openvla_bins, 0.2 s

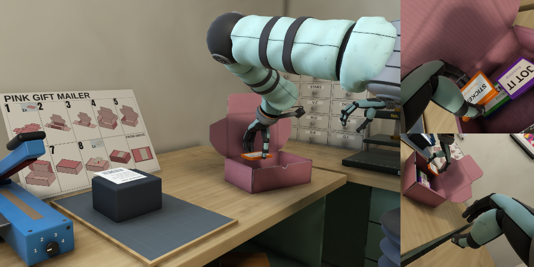R 485 -25 1068, -38 85 37, -89 -45 10, 36, tips 13 15 105, 18 63 106, 4 63 105. L 166 56 977, -1 98 17, 48 16 -86, 48, tips 13 -8 105, 17 -69 105, 3 -69 105. Base. Camera 1118, 1 -98 -17

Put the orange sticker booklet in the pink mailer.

128 128 128 128 128 128 113 128 128 128 128 128 128 128 128 128 127 142 129 128 128 128 107 128 128 128 128 128 128 128 128 128 128 128 128
